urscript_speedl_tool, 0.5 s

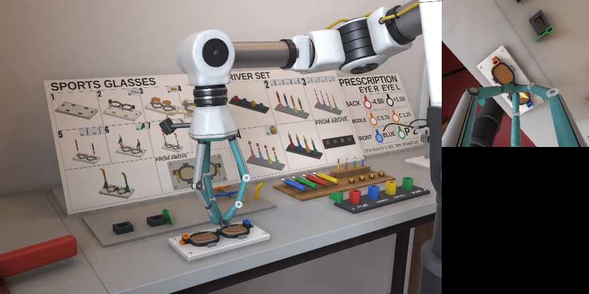R -3 325 778, 7 99 -8, 58 2 81, 3, tips 0 -9 200, 4 3 199, -9 6 200. Camera 369, 0 24 97, 100 0 0

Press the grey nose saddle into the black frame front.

speedl(in_tool([0.001, -0.001, 0.003, 0.00, 0.01, -0.01]), a=5)
rq_move(255)
set_thumb([0.000, 0.000, 0.000])
set_index([0.000, 0.000, 0.000])
set_middle([0.000, 0.000, 0.000])
